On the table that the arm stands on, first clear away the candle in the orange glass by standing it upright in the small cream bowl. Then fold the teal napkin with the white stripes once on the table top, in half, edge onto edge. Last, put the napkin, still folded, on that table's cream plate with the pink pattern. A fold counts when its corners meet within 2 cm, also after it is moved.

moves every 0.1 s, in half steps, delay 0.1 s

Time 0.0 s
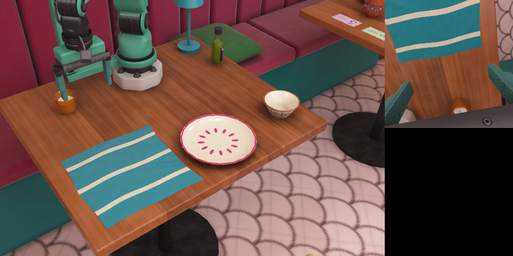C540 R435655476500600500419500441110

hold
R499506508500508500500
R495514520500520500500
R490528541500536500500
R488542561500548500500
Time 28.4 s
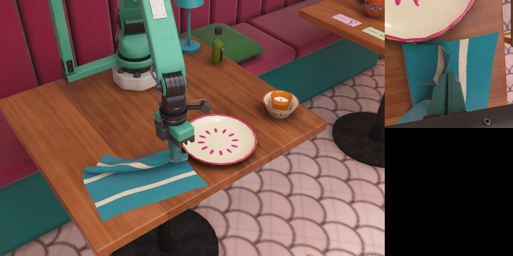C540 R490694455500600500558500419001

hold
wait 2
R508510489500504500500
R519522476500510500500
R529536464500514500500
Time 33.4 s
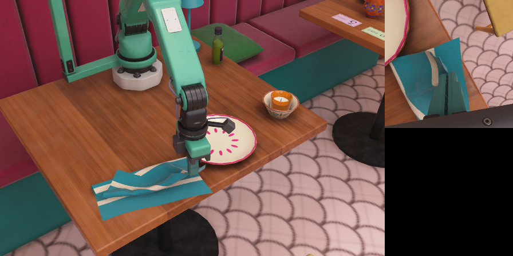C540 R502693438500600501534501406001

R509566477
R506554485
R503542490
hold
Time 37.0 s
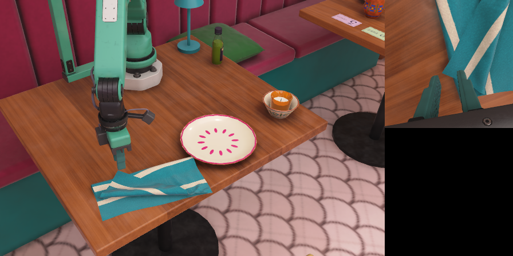C540 R455695450500600500538500407024

R493560509
R495552505
R498540502500502500500
R500524498
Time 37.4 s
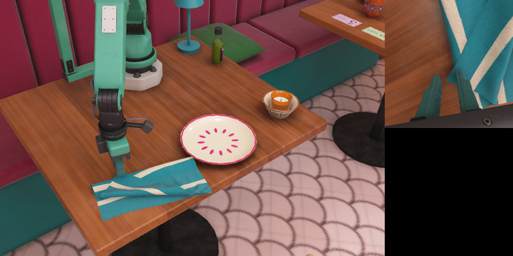C540 R453704452500600500536500407022

R503512496500500500495
R503504494
R503504494500500500491
R503504494
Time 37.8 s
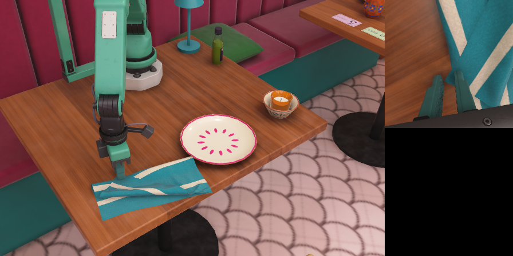C540 R453706451500600500536500407017

R503504494502500500497
R503504494
R503504496500500500495
R503504496500500500500
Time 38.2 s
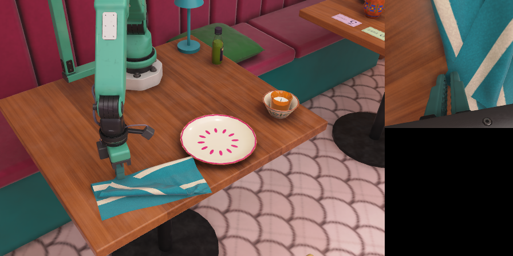C540 R454706450500600500535500407007

R503504496
hold
hold
hold
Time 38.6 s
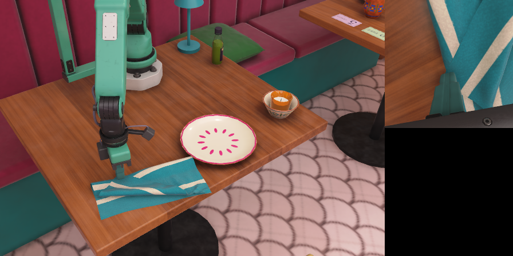C540 R454706449500600500535500406000

hold
R502498500500500500507
R502492502500500500524
R499490506
R495490509
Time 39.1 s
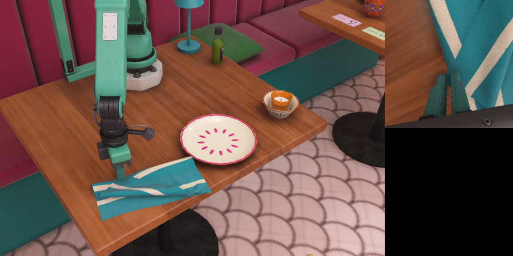C540 R454706449500600500535500406019

R492494511
R492500511
R495506509
R497510506
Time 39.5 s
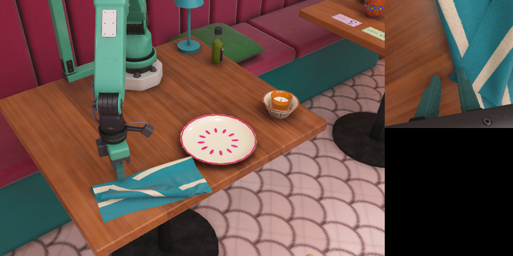C540 R453705451500600500535500406024

R498512502
R500512500
R500508498
R501508496500500500494
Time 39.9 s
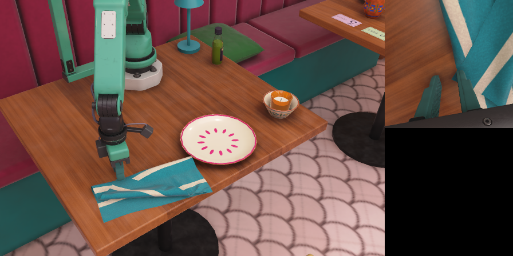C540 R453706451500600500535500406024

R503508494
R503508494502500500489
R503506496
R503506496502500500496
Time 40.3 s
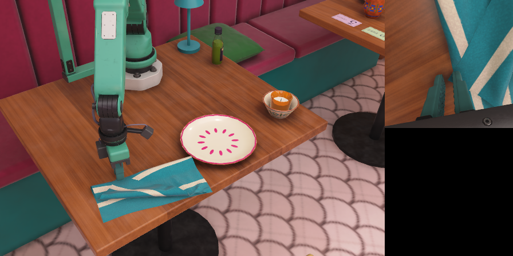C540 R453706450500600499535499406012

hold
R503506496502500500495
R503506494
R503506496
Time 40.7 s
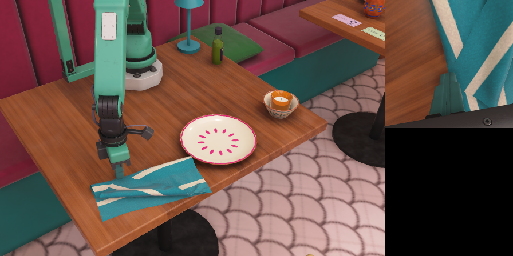C540 R453706449500600499535500406000

hold
hold
R502504500
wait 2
R502498500
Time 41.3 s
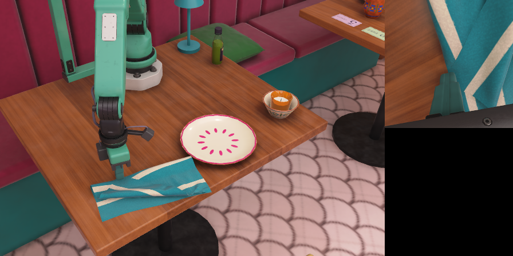C540 R454706449500600500535500406000

R502492502
R499490506
R496492512
R494500513
R494506511
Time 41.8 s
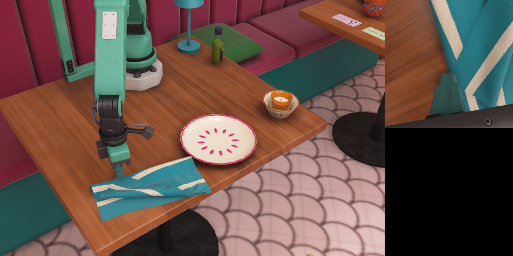C540 R454705450500600500535500406000

R497510508
R499510506
R499508508
R499504510
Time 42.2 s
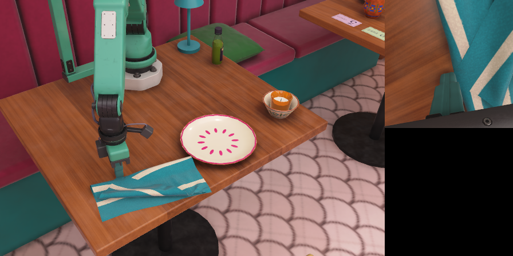C540 R453706451500600500535500406000

R500504518
R499504522500500500500
R500504528
R500504528
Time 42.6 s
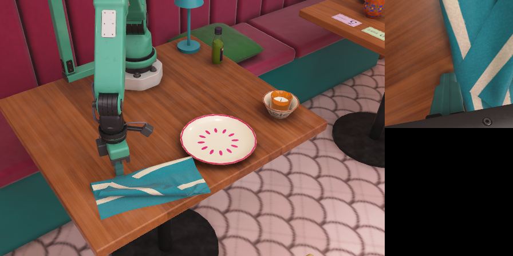C540 R453706453500600500535500406000

R499502522
R500500516502500500507
R499490510
R499478504500500500525
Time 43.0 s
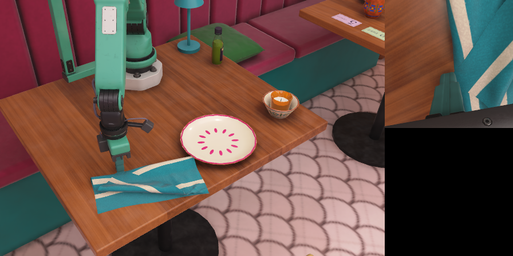C540 R453706457500600500535500406000

R501462496500500500500
R499456492
R500458486
R500466486
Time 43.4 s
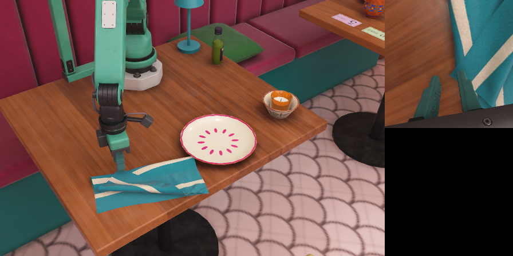C540 R453702457500600500535500406025

hold
hold
hold
hold
